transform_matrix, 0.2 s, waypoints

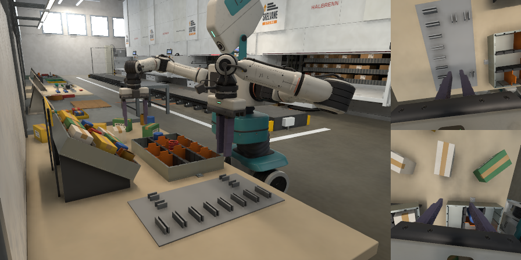R 481 -214 964, 0 1 -100, -100 -2 0, 82. L 337 372 987, 0 0 -100, 12 -99 0, 24. Base. Camera 747 1058 1259, -40 -88 -25, -91 41 1
right matrix: 0.024 -1.000 -0.004 0.481 -1.000 -0.024 0.013 -0.214 -0.013 0.003 -1.000 0.964; gripper: 0.082
left matrix: 0.993 0.120 0.001 0.337 0.120 -0.993 0.000 0.372 0.001 0.001 -1.000 0.987; gripper: 0.024
base: 0.000 0.000 0.000

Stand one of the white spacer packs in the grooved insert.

right matrix: 0.020 -1.000 0.000 0.506 -1.000 -0.020 0.005 -0.257 -0.005 0.000 -1.000 0.964; gripper: 0.083
left matrix: 0.991 0.132 0.003 0.338 0.132 -0.991 0.004 0.371 0.004 -0.003 -1.000 0.987
